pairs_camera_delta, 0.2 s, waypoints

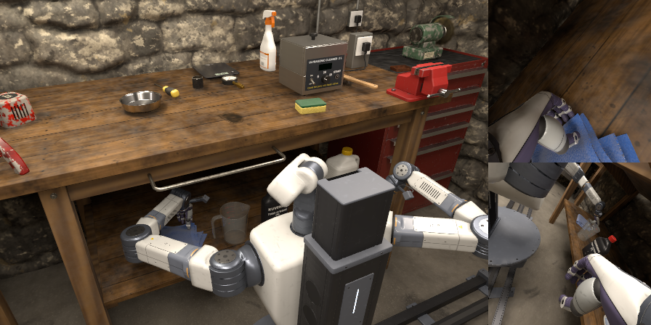R 467 209 1338, 3 86 51, -100 -2 9, 30, tips 15 24 125, 21 70 126, 4 69 125, -13 70 121, -28 72 109. L -246 276 1591, 3 92 39, 9 39 -92, 27, tips 15 -26 124, 21 -68 126, 4 -68 125, -13 -68 122, -28 -69 110. Base. Camera 1477, -2 -87 -50

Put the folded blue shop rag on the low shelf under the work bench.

R: position x=+0 y=+0 z=+0 grip=-1 thumb thumb_x=+0 thumb_y=+0 thumb_z=+0 index index_x=+0 index_y=+1 index_z=+0 ring ring_x=+0 ring_y=+1 ring_z=+0 little little_x=+0 little_y=+0 little_z=+0 | L: position x=+0 y=-12 z=+22 rotation rx=+0.2 ry=+0.0 rz=+0.0 grip=+6 thumb thumb_x=+0 thumb_y=+3 thumb_z=+0 index index_x=+0 index_y=-3 index_z=+0 middle middle_x=+0 middle_y=-2 middle_z=+0 ring ring_x=+1 ring_y=-3 ring_z=+0 little little_x=+1 little_y=-4 little_z=+0 | base forward=+0 left=+0 turn_left=-0.1
